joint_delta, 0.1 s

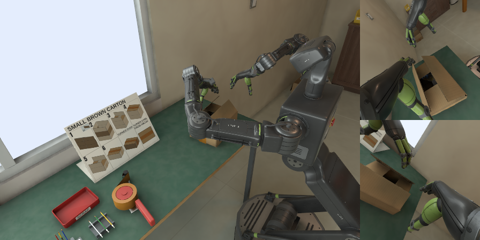R joints 121 52 -99 137 73 -84 87, 399 -156 239, 9 0 -100, 100 -2 9, 96, tips 15 -12 123, 21 102 125, 4 106 125, -12 106 122, -28 104 102. L joints 92 27 -73 79 113 -79 -36, 492 30 235, -5 0 -100, 2 100 0, 96, tips 15 36 106, 21 -130 107, 4 -131 108, -12 -130 104, -31 -125 83. Torso joints 325. Base. Camera -120 1002 942, 52 -62 -58, -79 -61 -6

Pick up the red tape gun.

R501498500500501499502499t500500500i500503499m500500500r500500500l500500500 L497550500547487519555500t500493507i500512510m500512510r500511510l503510511
